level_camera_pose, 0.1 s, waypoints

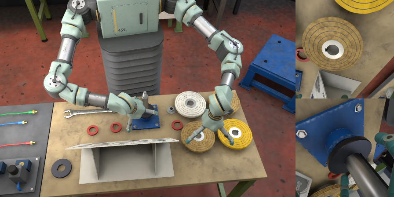R -19 1072 706, 33 86 39, 57 -51 64, 142, tips 0 -111 126, 56 32 147, -57 33 146. L 276 1031 571, 0 100 0, 84 1 -54, 142, tips 0 109 127, 96 -55 129, -95 -55 129. Base. Camera 1936, 0 80 59, 100 0 0
R495768427533586539557449564142t500500500i500500500m500500500 L569758393500600500584501446142t500500500i500500500m500500500 B500500500

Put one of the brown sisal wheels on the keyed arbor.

R494764426t500501501i501501500 L569758393500600500584500446142
